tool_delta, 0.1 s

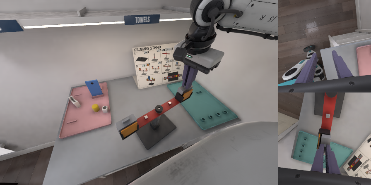R 204 259 305, 23 96 15, -52 -1 85, 7. L -405 305 -16, 0 100 0, -25 0 97, 45. Base. Head -25 45. Camera 1361, 0 71 71, 100 0 0

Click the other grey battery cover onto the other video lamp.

R501500502500500500493 L500500500 B500500500
